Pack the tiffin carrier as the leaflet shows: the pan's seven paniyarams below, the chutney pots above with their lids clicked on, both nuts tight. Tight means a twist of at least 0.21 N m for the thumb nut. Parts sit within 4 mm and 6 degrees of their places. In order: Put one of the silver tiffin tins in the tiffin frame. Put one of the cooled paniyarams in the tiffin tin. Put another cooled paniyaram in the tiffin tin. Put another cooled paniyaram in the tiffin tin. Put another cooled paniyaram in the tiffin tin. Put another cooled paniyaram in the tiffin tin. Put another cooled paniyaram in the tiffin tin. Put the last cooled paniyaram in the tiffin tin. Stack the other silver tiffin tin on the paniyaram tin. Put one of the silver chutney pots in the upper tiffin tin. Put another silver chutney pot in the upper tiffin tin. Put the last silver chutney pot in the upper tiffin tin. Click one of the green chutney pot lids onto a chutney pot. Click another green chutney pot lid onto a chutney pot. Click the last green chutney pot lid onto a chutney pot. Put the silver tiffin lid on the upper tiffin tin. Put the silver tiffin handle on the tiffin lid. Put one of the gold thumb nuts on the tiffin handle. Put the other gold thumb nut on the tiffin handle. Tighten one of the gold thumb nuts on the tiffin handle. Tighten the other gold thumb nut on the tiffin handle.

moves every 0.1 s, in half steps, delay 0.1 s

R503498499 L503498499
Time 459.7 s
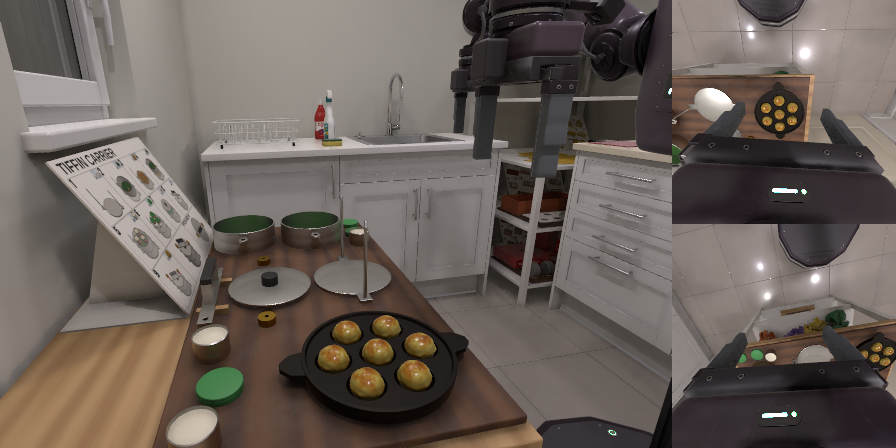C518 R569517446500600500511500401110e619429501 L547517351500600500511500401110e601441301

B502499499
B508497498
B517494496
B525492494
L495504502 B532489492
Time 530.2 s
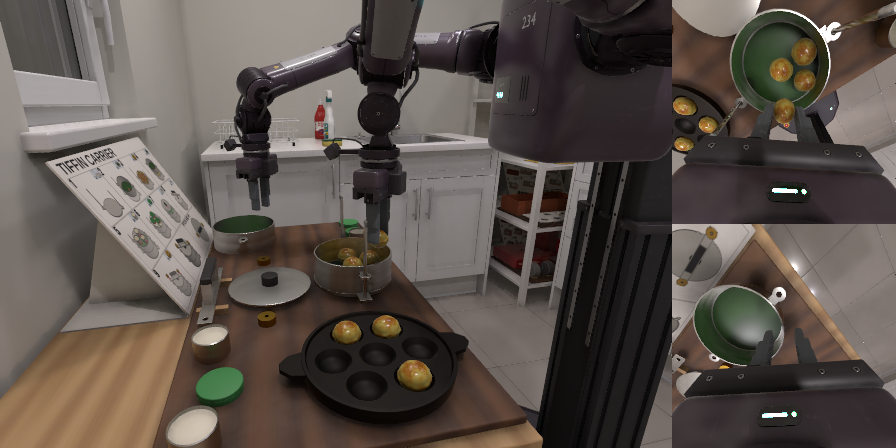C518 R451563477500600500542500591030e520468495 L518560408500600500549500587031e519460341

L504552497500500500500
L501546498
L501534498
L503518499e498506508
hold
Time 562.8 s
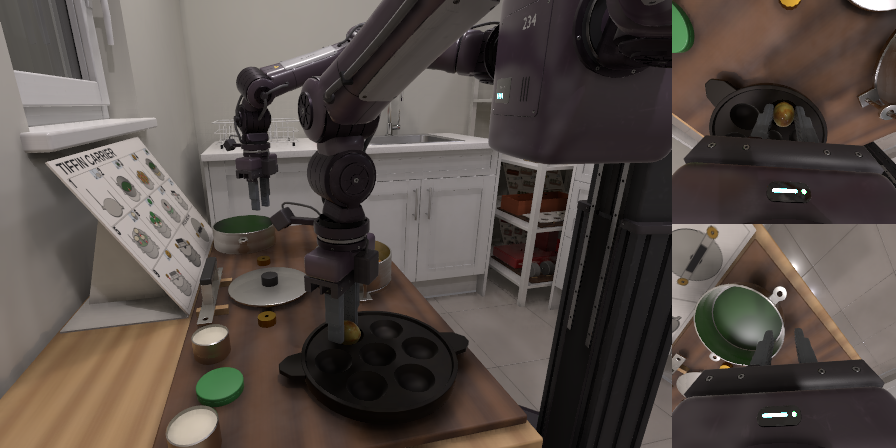C518 R451563477500600500542500591030e520468495 L502575360500600500548500588031e535468305

L502470501
L502462505
L501458512500498500500
L497454537500496500500
L495452567500494500500
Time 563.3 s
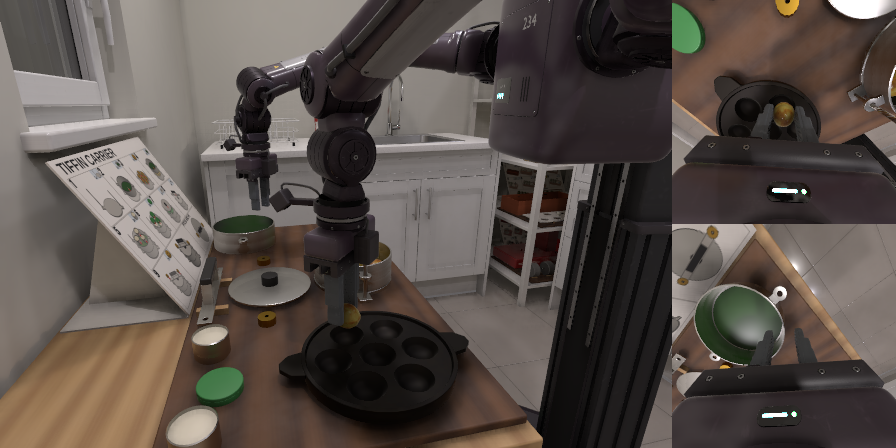C518 R451563477500600500542500591030e520468495 L502568361500600500547500588031e536465305

L491462595500492500500
L489472613500490500500e442488594
L489478621500490500500e445490602
L489480621500490500500
L490482614500490500500
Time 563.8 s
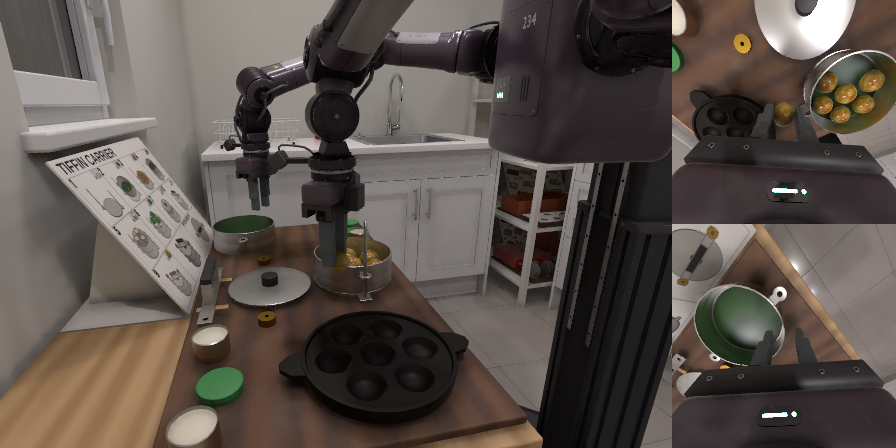C518 R451563477500600500542500591030e520468495 L498558387500600500540500592031e524460324

L490484607502490501500
L493496587502492501500
L495510563502494501500
L497522532
L500530509
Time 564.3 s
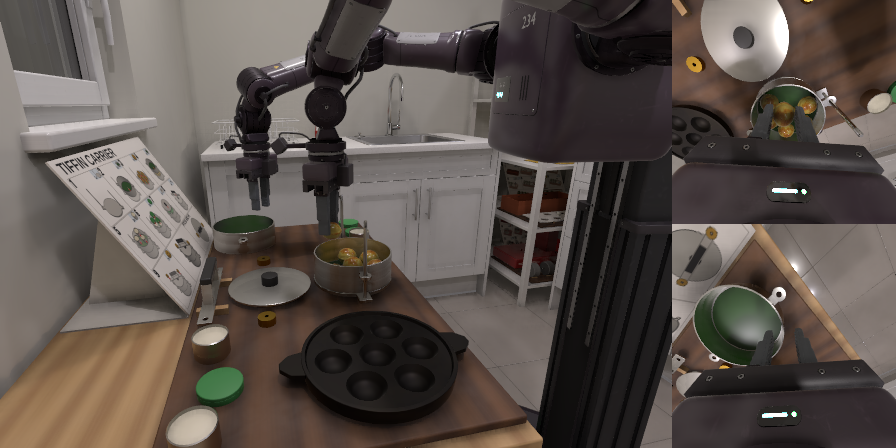C518 R451563478500600500542500591030e520468495 L496557414501600500532500595031e517462347

L501544498
L504554497
L503548499
L504536497
L502520496
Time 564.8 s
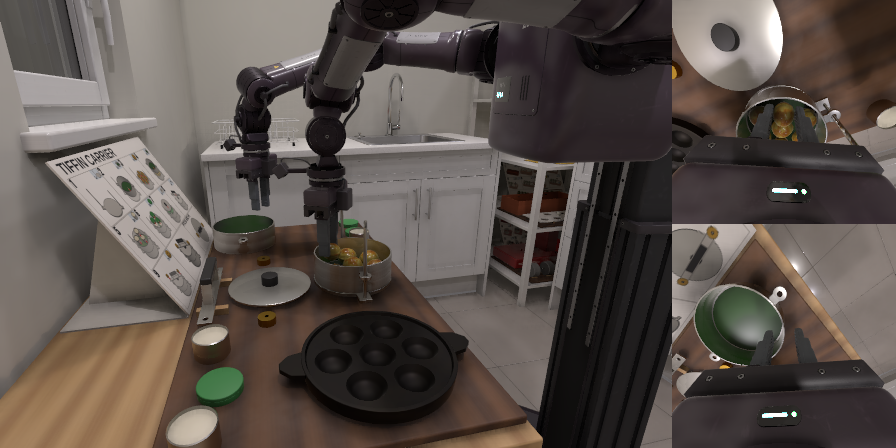C518 R451563477500600500542500591030e520468495 L495569415500600500532500595031e516470350

hold
hold
hold
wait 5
L501500498
L498504499
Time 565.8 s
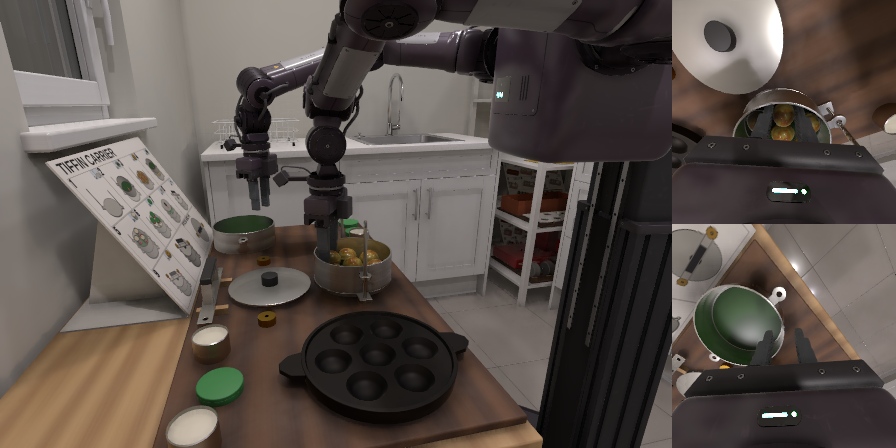C518 R451563477500600500542500591030e520468495 L495572415500600500532500595031e516471351

L500504500
L502504501500500500514
L501502498500500500509
hold
hold
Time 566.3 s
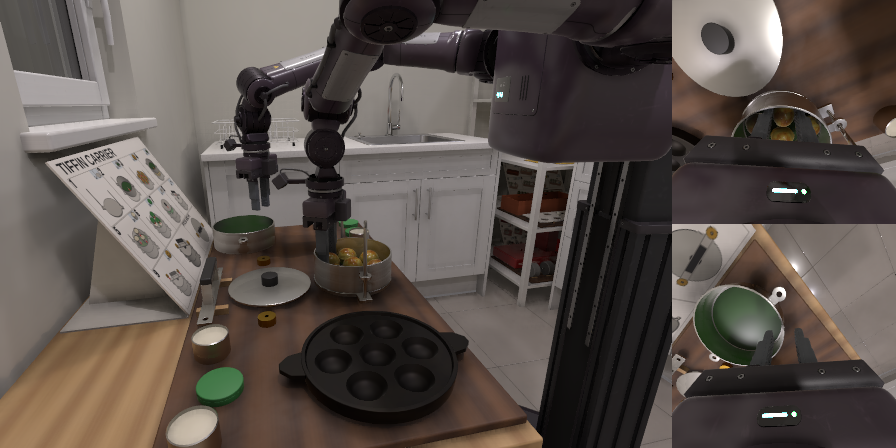C518 R451563477500600500542500591030e520468495 L495573415500600500532500595031e516472351

L503496499e501492507
L503480499e501486503
L503464499e502482496
L503456499
L504454497
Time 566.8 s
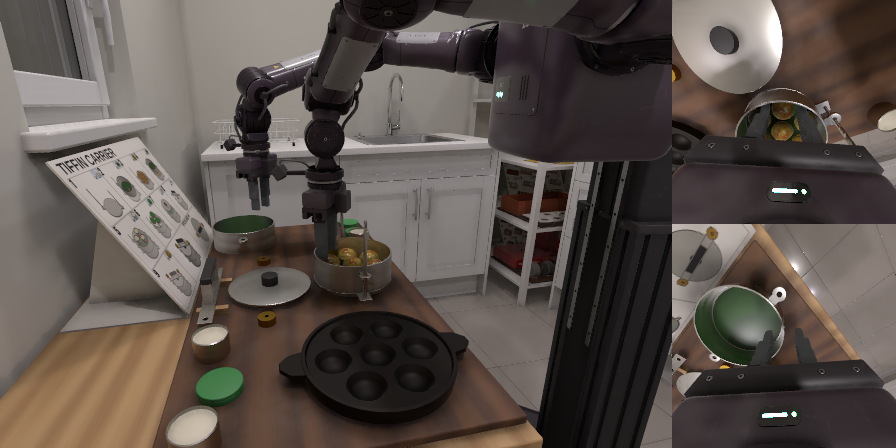C518 R451563477500600500542500591030e520468495 L495568415500600500532500595040e516469351

L504456497
L507462495
L520458492e506470492
L533454488e511454488
L537466485e511462488
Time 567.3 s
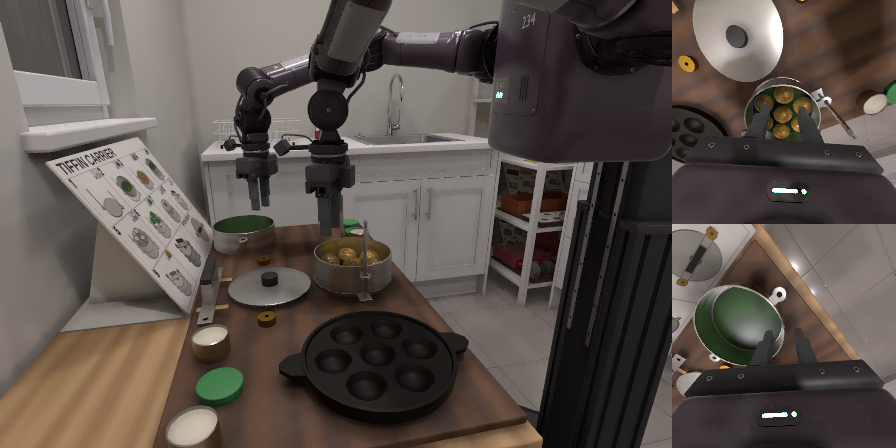C518 R451563477500600500542500591030e520468495 L498556414500600500532500595040e517462348

L531482487e506486489
L518494491
hold
hold
hold
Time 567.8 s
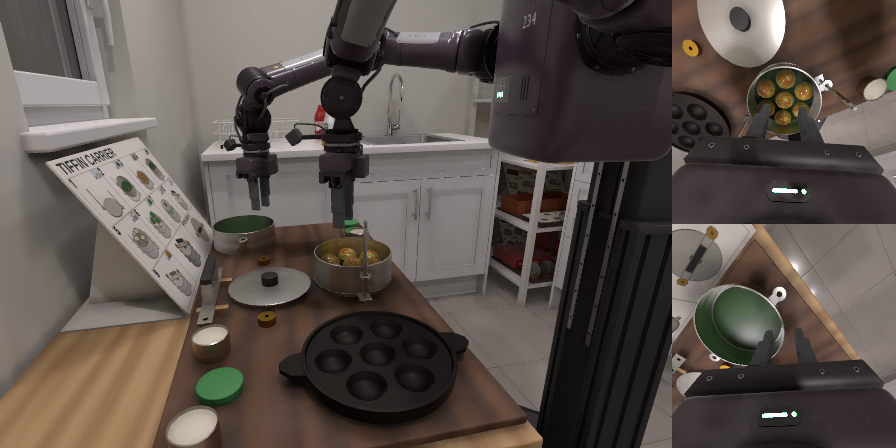C518 R451563477500600500542500591030e520468495 L503553412500600500532500595040e519456345

R504512497
R504526497
R504538497
R501542498
R503534499
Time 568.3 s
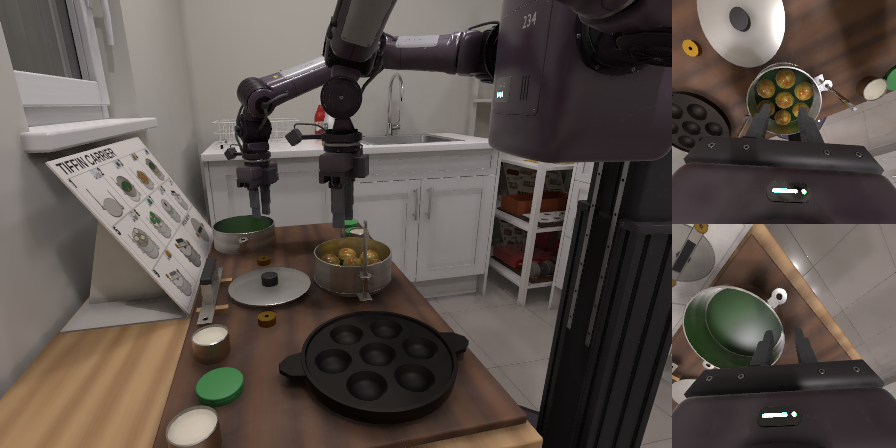C518 R451569477500600500542500591030e519471494 L503553412500600500532500595040e519456345

R503520499500500500470
R504508497
R504502497
hold
hold
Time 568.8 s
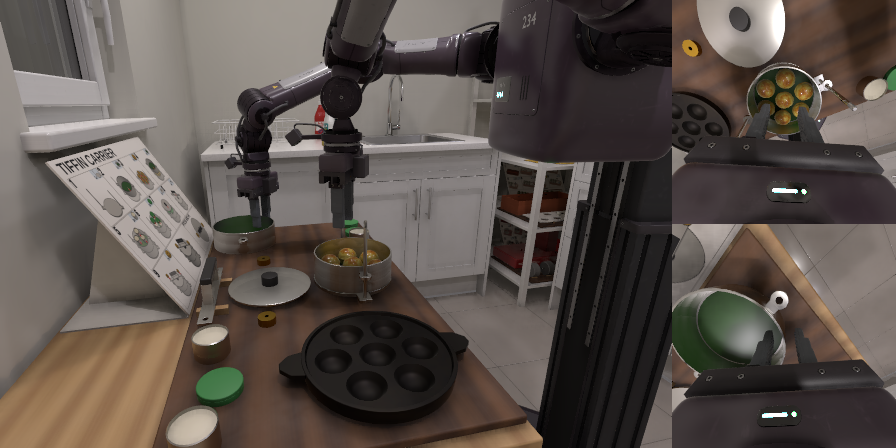C518 R450574477500600500542500591030e519475492 L503553412500600500532500595040e519456345

hold
hold
hold
R503494499 L502496496
R505480498 L499486493
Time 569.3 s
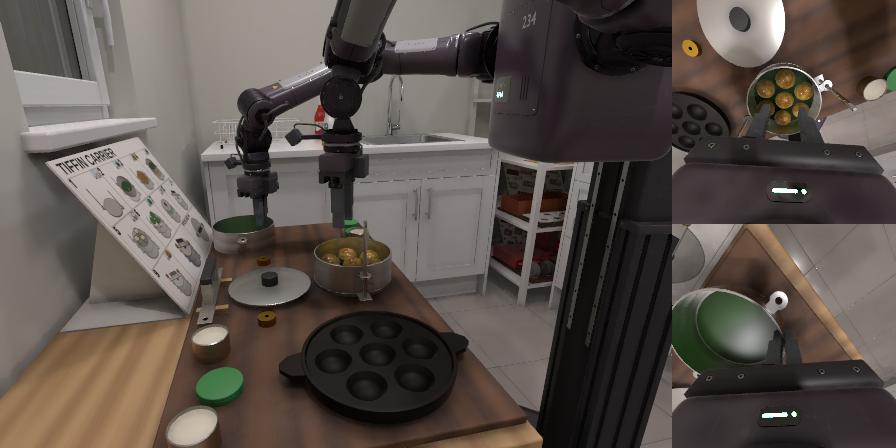C518 R450574477501600500542500591005e519475492 L503553412500600500532500595040e519456345

R507460495 L492478485500498500526
R514438487 L478488468500496500500
R525422477 L465506450500494500500
R543418461 L451518430500492500500
R560426445e522452527 L439522417500492500500
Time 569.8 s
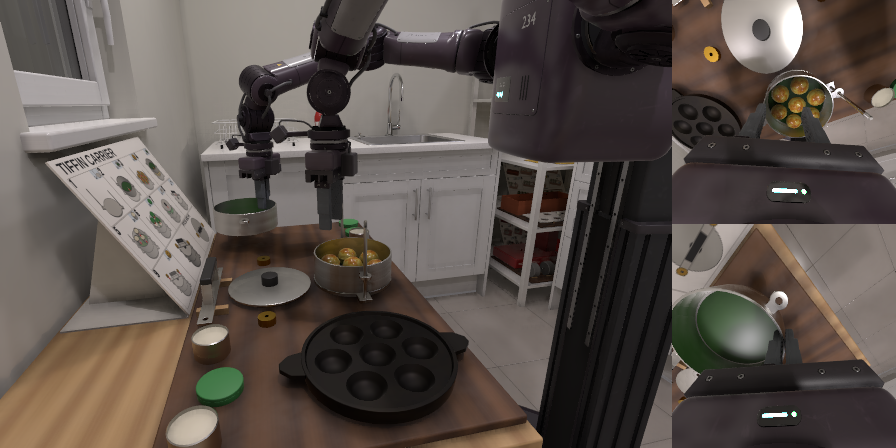C518 R453562475500600500542500591005e521467496 L497551406500600500529500596051e520455340

R574436435 L433526411500492500500
R579444430 L432526409499490502500
R580450429e517460507 L432526409499490502500
R580452429e513454496 L432526410500490500500
R580450429e513452489 L432524410500490500500
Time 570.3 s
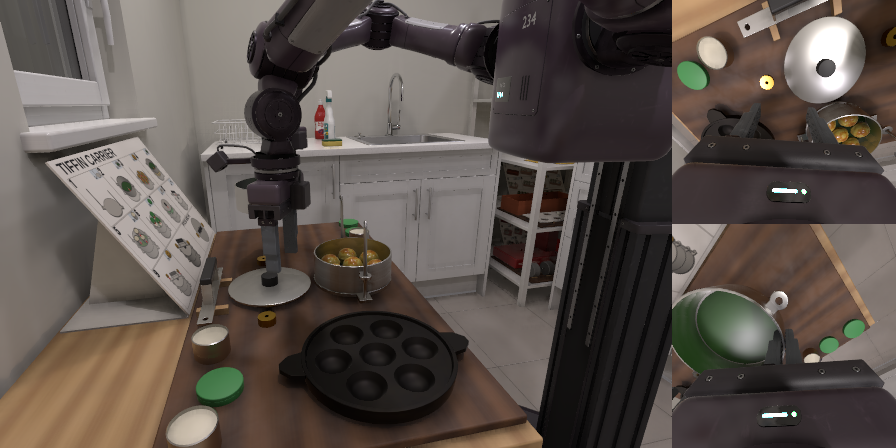C518 R474544456500600500542500591005e528455504 L477559380501600500520500598066e522459329

R580450429e513454484 L433524411501492503500
R580452429e512452477 L440522420501492503500
R582452430e510458476 L450518431499494502500
R580450429e510456472 L463512454499496502500
R578454432e510456467 L478508473499496502500e493524510
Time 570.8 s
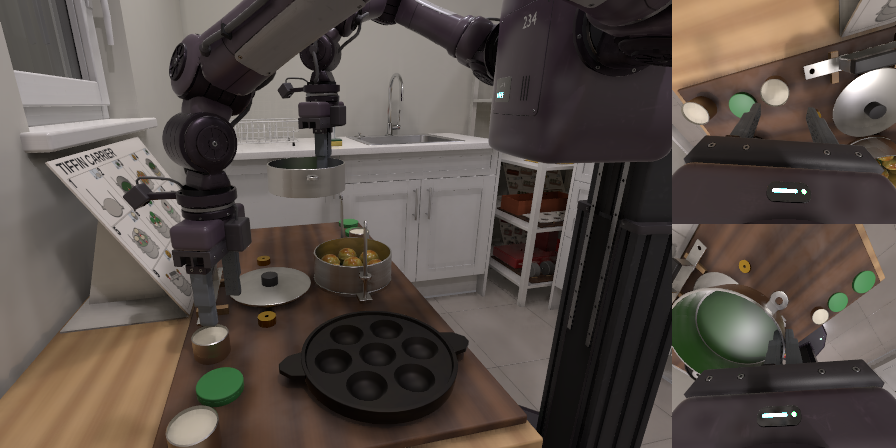C518 R493532439500600501542500591005e532442500 L461565359500600500513500599066e522464327

R572468438e505470469 L491502486e495520506
R561486448
R544514462
R529538474 L502498501
R515542488
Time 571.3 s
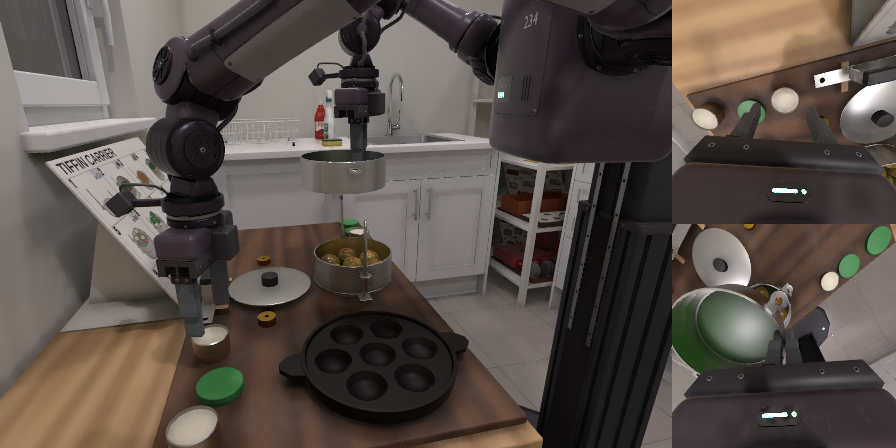C518 R511529424500600501542499591005e532436492 L458566355500600500512500599066e522467327

R506532497
R504514500
R504502500499500502500
hold
hold
